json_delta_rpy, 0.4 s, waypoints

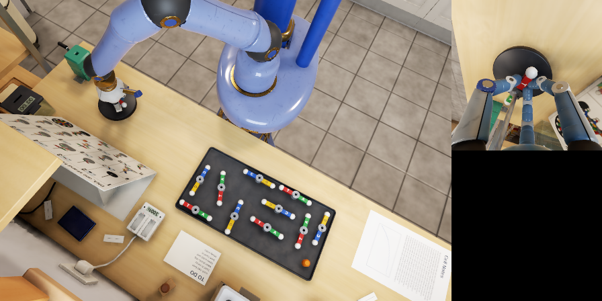R 241 -446 59, -14 -14 -98, 92 -38 -7, 8, tips 0 -18 146, 7 6 143, -7 6 143. Base. Camera 677 28 961, -38 -5 -92, -28 96 6

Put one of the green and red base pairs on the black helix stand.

{"arm": {"position": {"x": 0.3, "y": -0.1, "z": -12.8}, "rotation": {"roll": 0.1, "pitch": -0.2, "yaw": 0.1}, "grip": 0.00, "thumb": {"thumb_x": 0.0, "thumb_y": 15.9, "thumb_z": -8.0}, "index": {"index_x": 0.7, "index_y": -6.9, "index_z": -1.9}, "middle": {"middle_x": -0.7, "middle_y": -7.5, "middle_z": -2.6}}, "base": {"forward": 0.1, "left": 0.1, "turn_left": 0.0}}
